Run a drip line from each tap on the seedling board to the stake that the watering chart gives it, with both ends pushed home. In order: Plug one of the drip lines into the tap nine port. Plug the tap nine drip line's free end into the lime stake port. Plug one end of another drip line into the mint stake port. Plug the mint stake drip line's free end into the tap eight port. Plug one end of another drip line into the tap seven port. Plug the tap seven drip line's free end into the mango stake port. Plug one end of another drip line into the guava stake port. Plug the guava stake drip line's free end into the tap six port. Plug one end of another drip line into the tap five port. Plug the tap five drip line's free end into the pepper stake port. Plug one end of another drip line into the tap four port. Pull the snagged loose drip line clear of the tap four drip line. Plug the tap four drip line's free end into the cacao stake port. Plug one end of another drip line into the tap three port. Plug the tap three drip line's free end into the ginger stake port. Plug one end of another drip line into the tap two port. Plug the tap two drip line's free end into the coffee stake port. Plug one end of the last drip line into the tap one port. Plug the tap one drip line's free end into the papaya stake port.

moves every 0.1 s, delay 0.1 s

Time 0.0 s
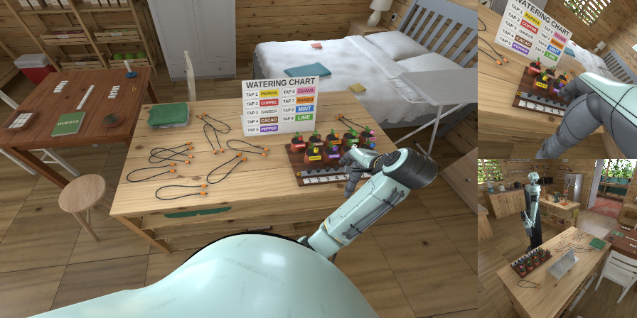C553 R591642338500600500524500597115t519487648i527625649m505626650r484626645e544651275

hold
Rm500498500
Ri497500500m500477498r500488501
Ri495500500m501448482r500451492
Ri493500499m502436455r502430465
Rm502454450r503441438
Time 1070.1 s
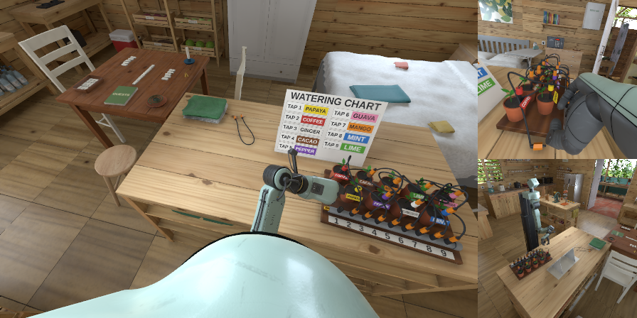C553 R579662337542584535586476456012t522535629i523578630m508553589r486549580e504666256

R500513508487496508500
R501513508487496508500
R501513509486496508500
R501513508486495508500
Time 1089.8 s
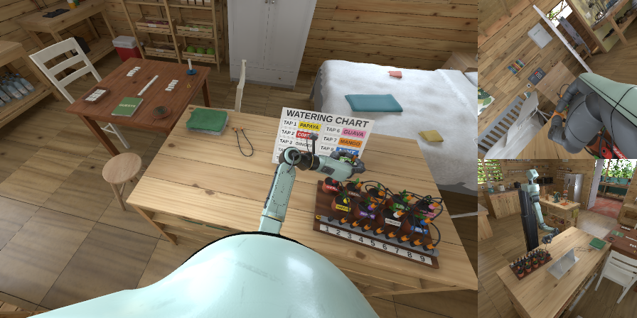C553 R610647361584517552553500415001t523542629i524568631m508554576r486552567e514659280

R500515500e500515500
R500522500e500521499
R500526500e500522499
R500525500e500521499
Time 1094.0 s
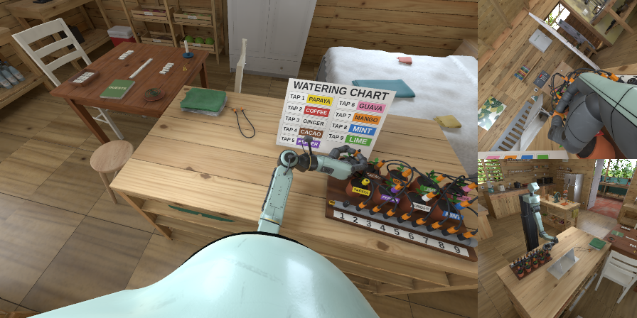C553 R608639360584498554554499416001t522542629i524568631m508554576r486552567e513660278

R500502499501500498500
R500501500
hold
hold
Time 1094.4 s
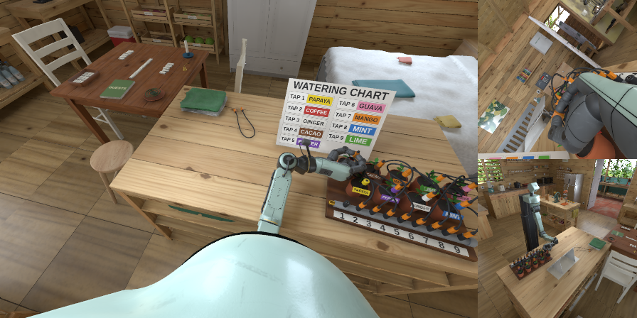C553 R608640360584494553553499416001t522542629i524568631m508554576r486552567e513661277

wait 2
R500501500
R500501499
R500502499
R500502499
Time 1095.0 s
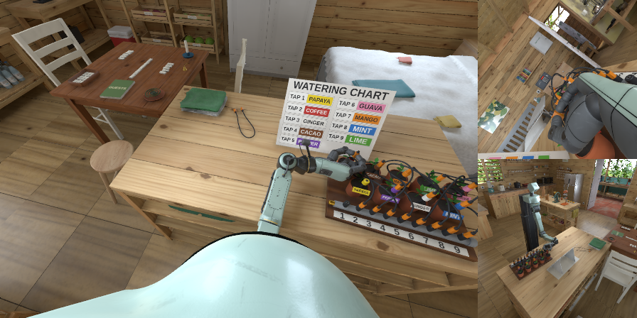C553 R608640359584494554554499416001t522542629i524568631m508554576r486552567e513661277

hold
R500501500
R500502500
R500502500
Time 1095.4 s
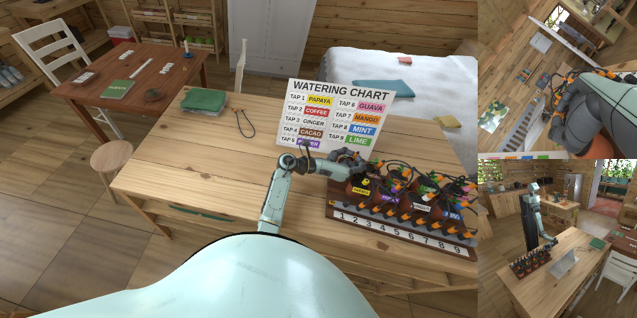C553 R608641359584494553554499416001t522542629i524568631m508554576r486552567e513661277

R500502500
R500502500
R500502500t500507497i501494497
R500500500t500508496i501492496
Rt501509496
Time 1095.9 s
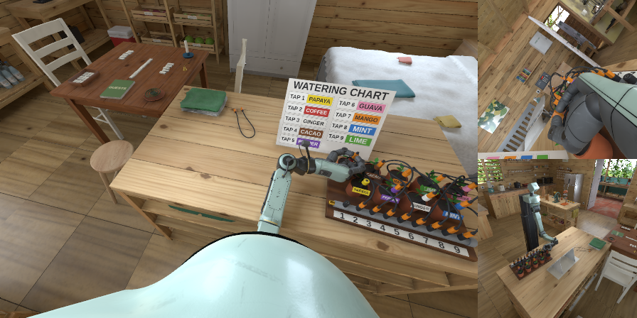C553 R608641359584494553554499416001t523542629i524568630m508554576r486552567e513661277

Ri502492496
hold
hold
hold
R501499500t500508496
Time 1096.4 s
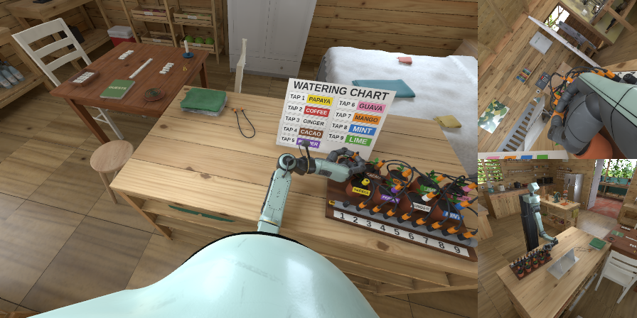C553 R607641359584494553554499416001t523542629i525568631m508554576r486552567e513661277

R501498500t500506497i500495497
R501497499
R501496500i500495498
R500495500
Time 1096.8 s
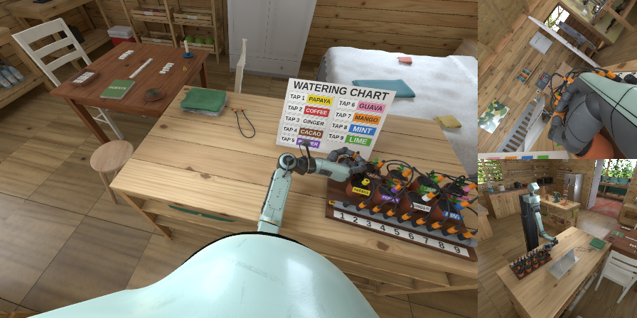C553 R608641359584494553553499416001t522542629i524568631m508554576r486552567e513661277

R500494500
R500494500
R499494500
R498495499
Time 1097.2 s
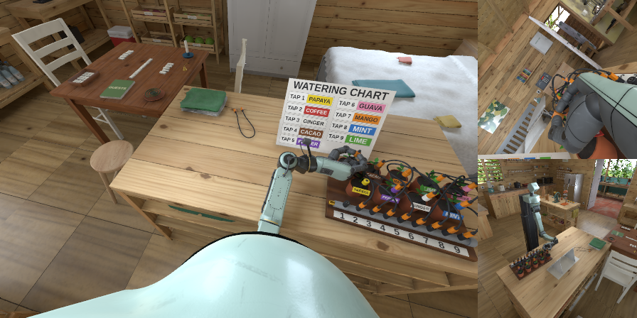C553 R608638359584494554554499416001t522542629i524569631m508554576r486552567e513661277

R498496499
hold
R499499500
hold
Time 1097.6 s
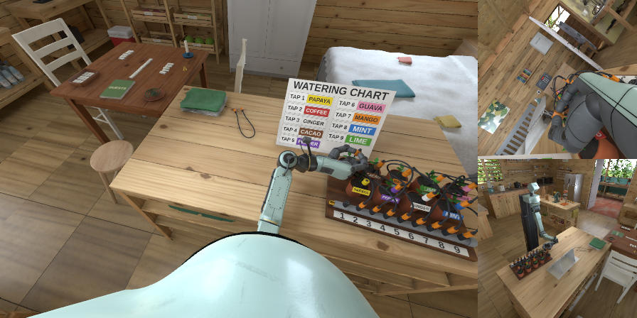C553 R607636359584494554554499416001t522542629i524569631m508554576r486552567e513661277

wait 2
R502501501
R503503503
R503505503
R502507502
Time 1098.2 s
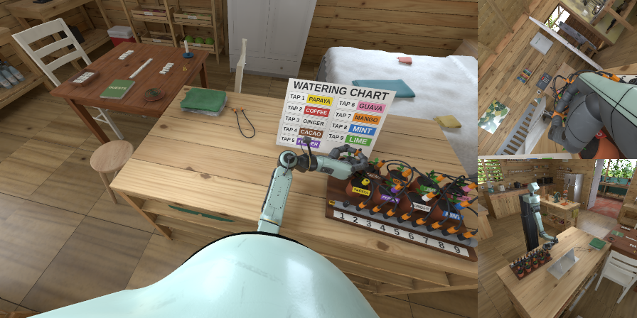C553 R608637359584494553554499416001t522542629i524569631m508554576r486552567e513660277

R500506501
R500505500
hold
R499502499
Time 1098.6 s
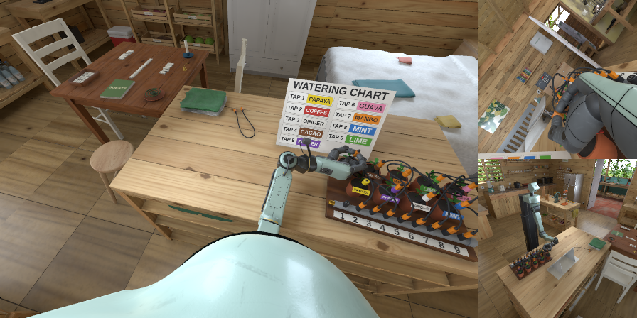C553 R608639360584494553554499416001t522542629i524569631m508554576r486552567e513660277

R497501498
R496500497
R496500496
R497500496
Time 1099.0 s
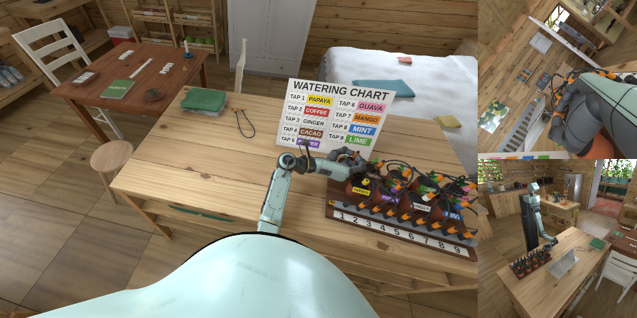C553 R607640359584494553554499416001t522542629i524569631m508554576r486552567e513661276

R497500497
R496500498
R497500498
R498500499
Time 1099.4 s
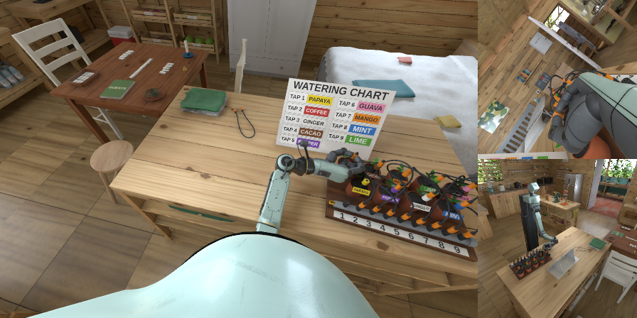C553 R605640358584494554554499416001t522542629i524569631m508554576r486552567e512661275

R500500500
R502500501
R503499503
R503499504
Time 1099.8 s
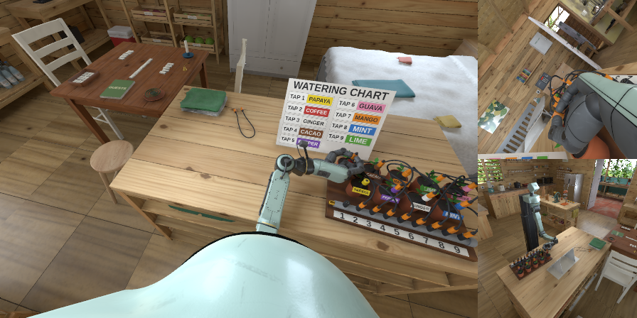C553 R605640358584494554554499416001t522542629i524569631m508554576r486552567e512661275

R504500503
R504500503
R504499503
R503499502
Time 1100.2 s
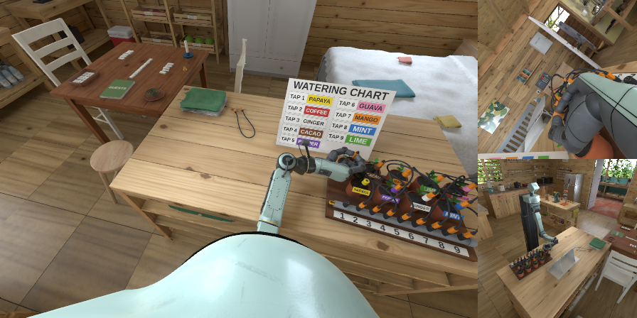C553 R607640359584494553553499415001t522542629i524569631m508554576r486552567e513661276

R501499501
R500499501
hold
hold
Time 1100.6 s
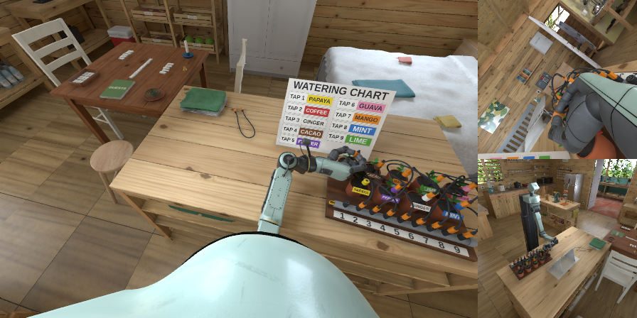C553 R608639360584494553553499416001t522542629i524569631m508554576r486552567e513660277

hold
R501501502
hold
R501500502
R500500502
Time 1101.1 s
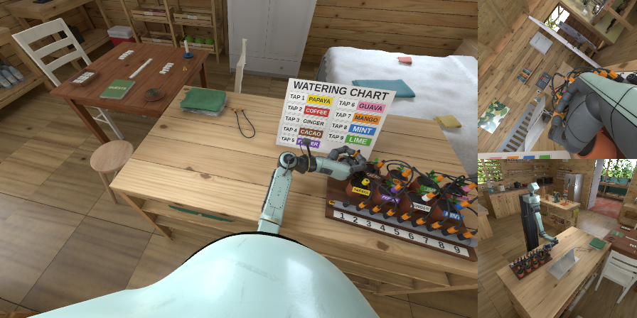C553 R608640360584494553553499416000t522542629i524569631m508554576r486552567e513660278

R500501502
Rt501507497i502493497
R501501501t501508497i502492496
R501502500t501509496i502491495
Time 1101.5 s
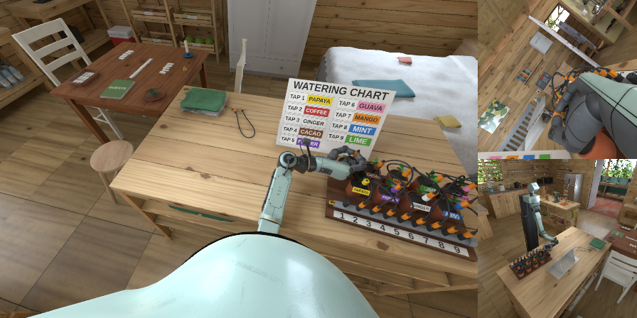C553 R608640361584494553553499416000t522542629i525569631m508554576r486552567e513660278

R500502500t501510495i501489494
R500503500t501507497i501493496
Rt501506497i501494497
R500502501
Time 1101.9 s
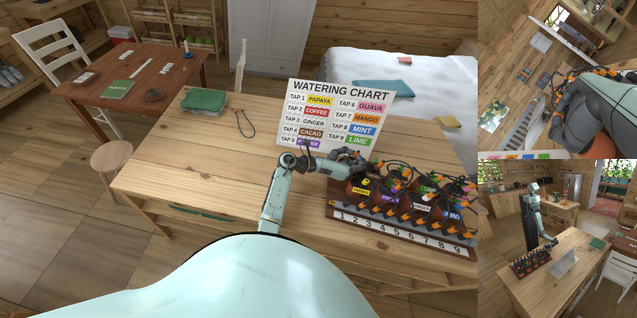C553 R608641361584494554554499416000t522542629i524569631m508554576r486552567e513660278

R500500500
hold
hold
hold
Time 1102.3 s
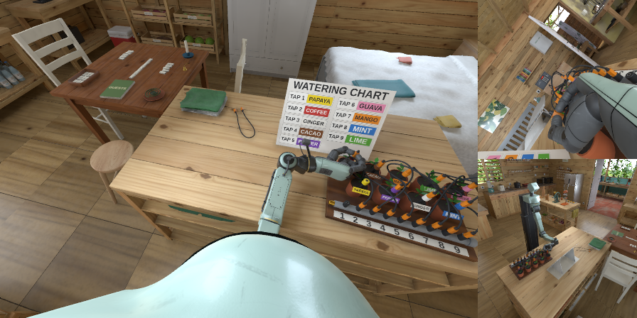C553 R608641361584494554554499416000t523542629i524569631m508554576r486552567e513660278

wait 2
R501499500
R501497499500500501500
R501496499
R500495499499500501500
R500494500
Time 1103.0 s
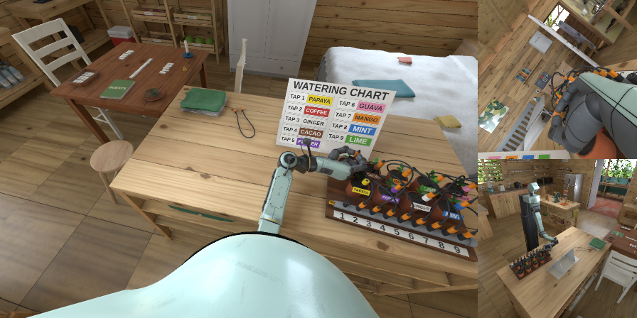C553 R609640360584495553554499416000t523542629i524569631m508554576r486552567e513660278

R500494500500500501500
R499495499500500501500
R497495498i501493497
R495497497499500501500t500507496i501492496
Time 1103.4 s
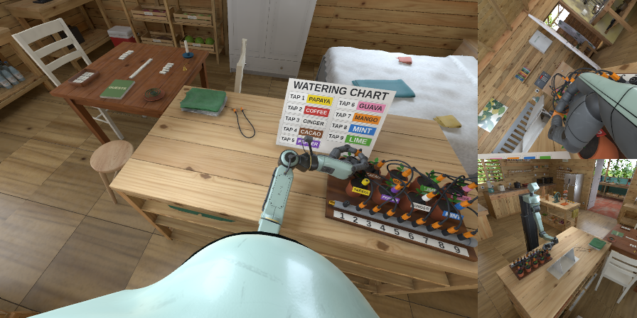C553 R608638360584497553553499416000t523542629i524569631m508554576r486552567e513660278

R494499496t501509496i502491495
R494500495i502490495
R495501495t500506497i501493497
R496502496i501494497
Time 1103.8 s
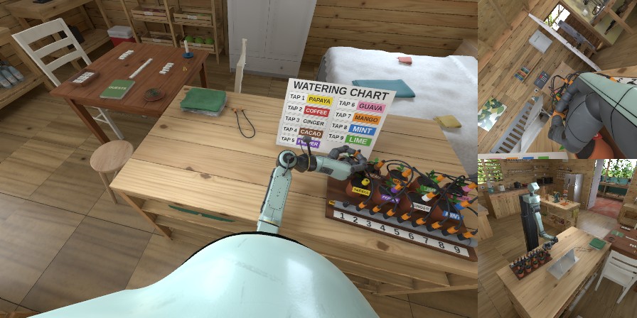C553 R606637358584498554554499416000t523542629i524569631m508554576r486552567e512661276

R496503496
R496504496
R497504497
R498504498
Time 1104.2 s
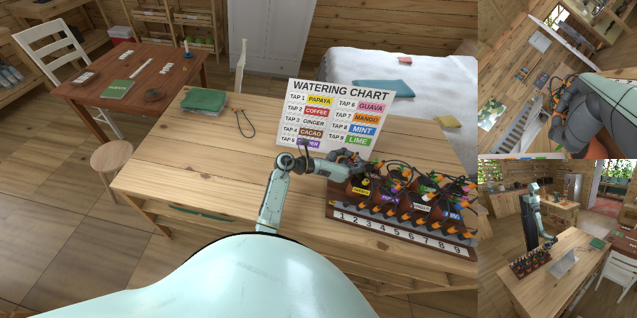C553 R604638356584498554554499416000t522542629i524569631m508554576r486552567e511662274

R499504499500500501500
R500504499
hold
hold
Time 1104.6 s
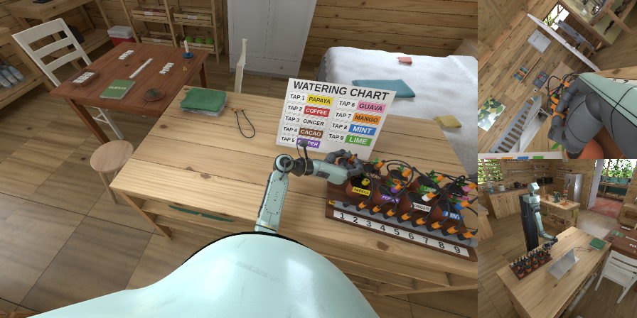C553 R603640356584499554554500416000t522542629i524569631m508554576r486552567e511662273

R500500500
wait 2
R501500501
R502500501500500499500
R502499502
R503499503
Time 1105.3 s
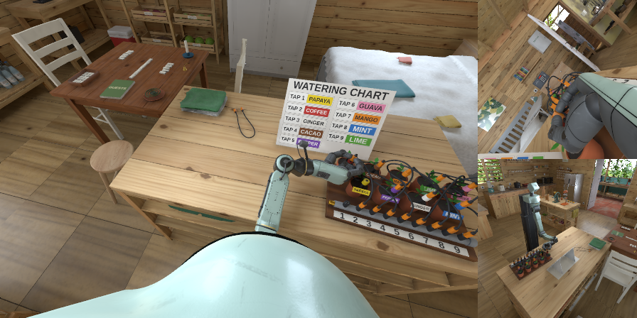C553 R604640356584498553553499416000t522542629i524569631m508554576r486552567e511662273

R504500504501500499500
R504500505
R504500505501500499500
R504500504
